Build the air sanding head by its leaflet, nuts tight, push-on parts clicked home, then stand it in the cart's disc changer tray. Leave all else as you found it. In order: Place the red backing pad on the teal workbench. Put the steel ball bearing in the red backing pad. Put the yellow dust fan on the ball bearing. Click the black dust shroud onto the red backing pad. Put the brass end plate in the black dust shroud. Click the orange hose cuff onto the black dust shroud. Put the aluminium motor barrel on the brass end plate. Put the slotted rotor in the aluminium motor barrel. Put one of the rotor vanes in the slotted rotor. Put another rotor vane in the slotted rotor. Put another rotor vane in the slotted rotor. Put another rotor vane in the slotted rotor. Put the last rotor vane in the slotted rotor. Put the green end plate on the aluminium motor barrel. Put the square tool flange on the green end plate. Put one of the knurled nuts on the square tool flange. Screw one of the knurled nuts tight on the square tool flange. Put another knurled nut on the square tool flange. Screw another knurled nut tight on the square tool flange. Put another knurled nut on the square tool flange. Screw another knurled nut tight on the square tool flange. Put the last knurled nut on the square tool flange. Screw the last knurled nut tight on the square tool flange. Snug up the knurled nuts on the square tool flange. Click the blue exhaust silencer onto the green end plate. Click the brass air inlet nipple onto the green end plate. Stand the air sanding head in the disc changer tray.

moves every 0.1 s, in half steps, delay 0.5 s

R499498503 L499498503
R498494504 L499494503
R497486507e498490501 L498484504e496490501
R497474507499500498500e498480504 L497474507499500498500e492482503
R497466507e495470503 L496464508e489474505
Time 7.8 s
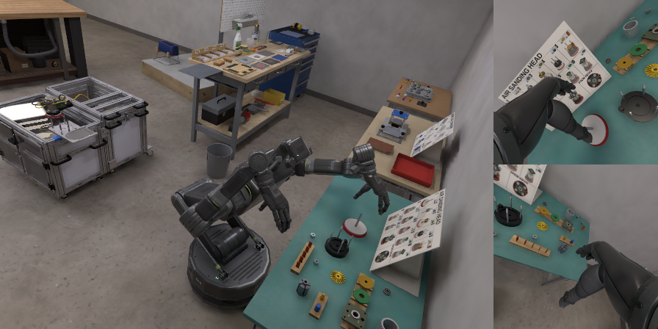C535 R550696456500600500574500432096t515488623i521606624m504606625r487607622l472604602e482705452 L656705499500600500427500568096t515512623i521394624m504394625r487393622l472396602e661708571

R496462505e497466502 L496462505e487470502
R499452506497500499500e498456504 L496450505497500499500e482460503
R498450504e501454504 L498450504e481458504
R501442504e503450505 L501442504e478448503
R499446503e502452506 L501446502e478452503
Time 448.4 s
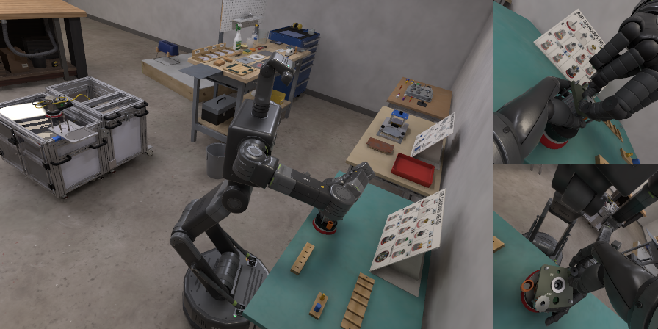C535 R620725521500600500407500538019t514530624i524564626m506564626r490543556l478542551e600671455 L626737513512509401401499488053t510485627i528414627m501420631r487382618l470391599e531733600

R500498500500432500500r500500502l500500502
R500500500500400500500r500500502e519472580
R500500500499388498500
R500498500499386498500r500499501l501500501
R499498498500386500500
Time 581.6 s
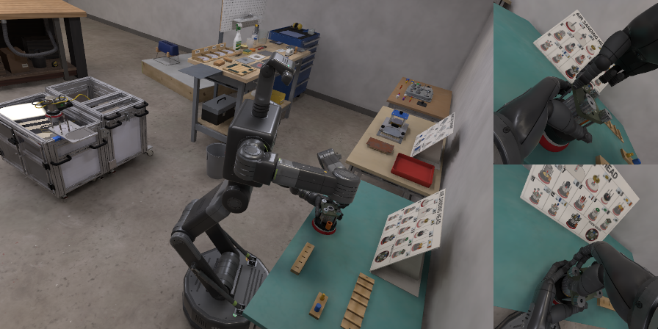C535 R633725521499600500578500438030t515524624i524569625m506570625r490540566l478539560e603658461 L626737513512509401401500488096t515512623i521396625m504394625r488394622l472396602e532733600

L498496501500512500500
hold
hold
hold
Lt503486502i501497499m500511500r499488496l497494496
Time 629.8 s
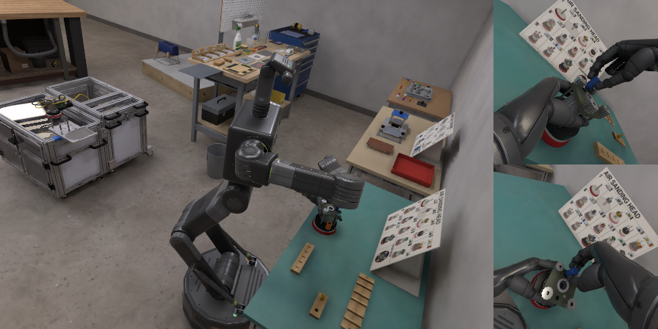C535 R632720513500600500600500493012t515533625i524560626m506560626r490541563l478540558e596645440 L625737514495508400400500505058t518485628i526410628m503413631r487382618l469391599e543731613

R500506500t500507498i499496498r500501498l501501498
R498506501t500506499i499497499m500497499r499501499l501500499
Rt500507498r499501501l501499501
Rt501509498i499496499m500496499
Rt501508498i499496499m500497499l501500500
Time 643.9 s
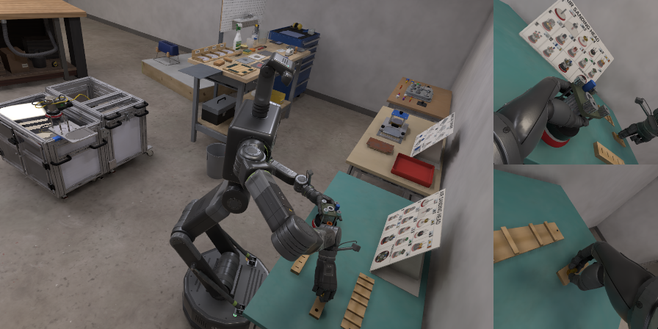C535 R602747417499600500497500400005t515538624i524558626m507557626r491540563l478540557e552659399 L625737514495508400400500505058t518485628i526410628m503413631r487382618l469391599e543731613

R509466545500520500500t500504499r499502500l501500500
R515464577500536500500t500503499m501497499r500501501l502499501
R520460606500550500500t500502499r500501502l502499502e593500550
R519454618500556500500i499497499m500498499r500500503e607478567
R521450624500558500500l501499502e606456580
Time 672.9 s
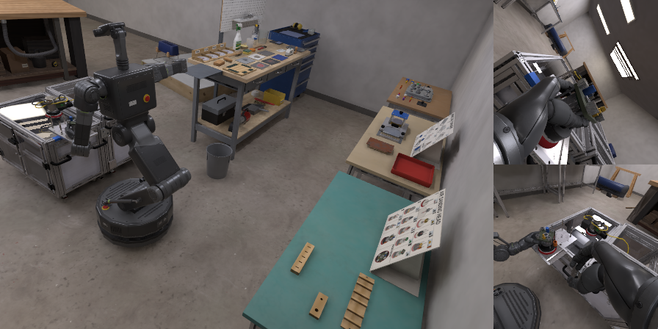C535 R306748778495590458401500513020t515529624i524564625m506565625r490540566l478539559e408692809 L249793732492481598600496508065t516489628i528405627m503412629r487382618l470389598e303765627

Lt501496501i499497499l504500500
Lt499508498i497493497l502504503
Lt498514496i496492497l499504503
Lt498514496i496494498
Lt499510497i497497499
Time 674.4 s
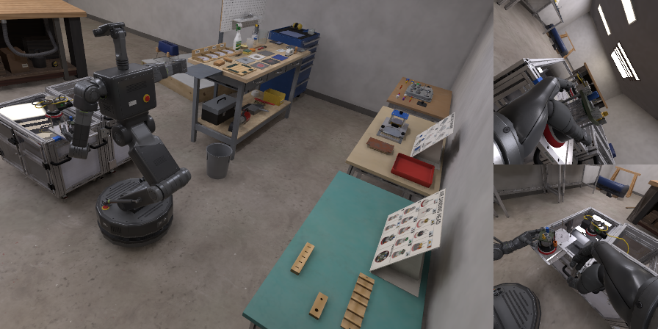C535 R306748778495590458401500513020t515529624i524564625m506565625r490540566l479539559e408692809 L249793723492481598600495508096t513515622i522389622m504387624r487382618l469390598e304764621

L504424463e509468440
L503420469
L501420470
L502434474
L499450481
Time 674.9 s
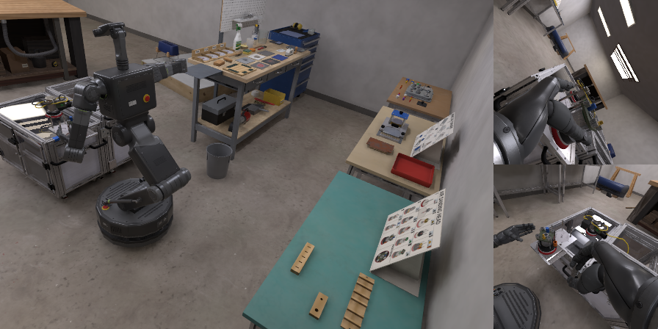C535 R306748778495590458401500513020t515529624i524564625m506565625r490540566l479539559e408692809 L250785707492481598600495507096t513515622i522390622m504387624r487382618l469390598e306759604

L498472490
L498490497
hold
hold
hold
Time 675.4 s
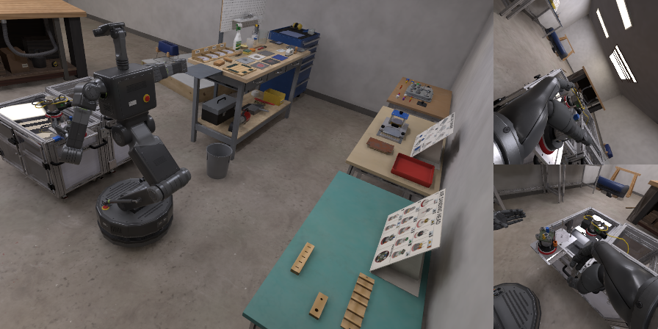C535 R306748778494590458401500513020t515529624i524564625m506565625r490540566l479539559e408692809 L251766699492481598600495507096t513515622i522390622m504387624r487382618l469390598e309751590

hold
L498500501
L498502501
hold
hold
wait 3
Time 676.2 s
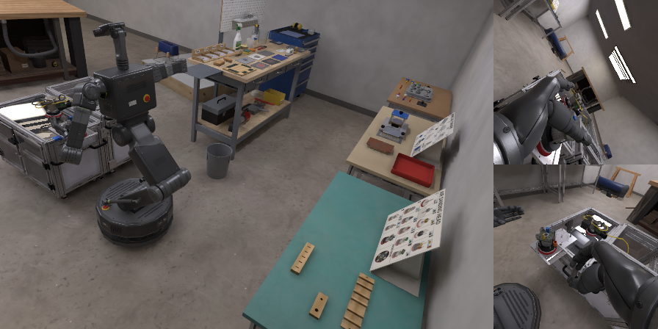C535 R306748778494591458401500513020t515529624i524564625m506565625r490540566l479539559e408692809 L251764698492481598600495507096t513515622i522390622m504387624r487382618l469390598e310750588

hold
hold
hold
hold
hold
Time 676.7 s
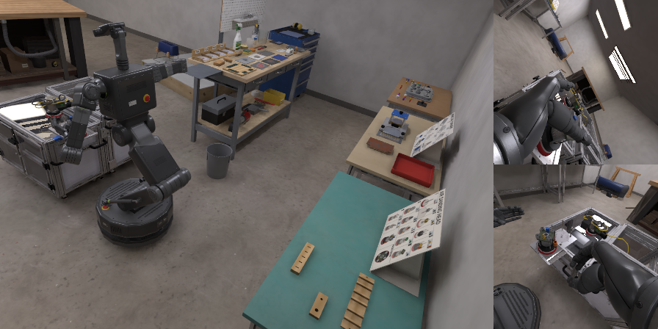C535 R306748778494591458401500513020t515529624i524564625m506565625r490540566l479539559e408692809 L251764698492481598600495507096t513515622i522390622m504387624r487382618l469390598e310750589

hold
hold
hold
hold
hold
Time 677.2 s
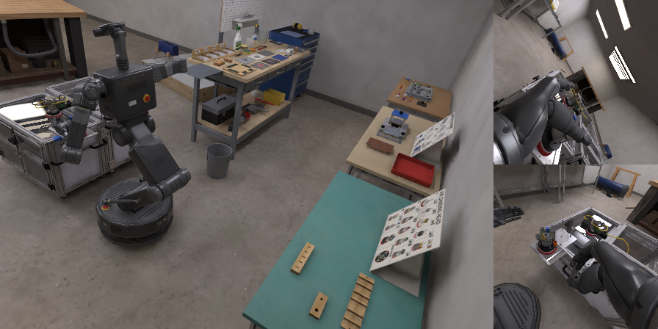C535 R306748778494591458401500513020t515529624i524564625m506565625r490540566l479539559e408692809 L251764698492481598600495507096t513515622i522390622m504387624r487382618l469390598e310750589

done
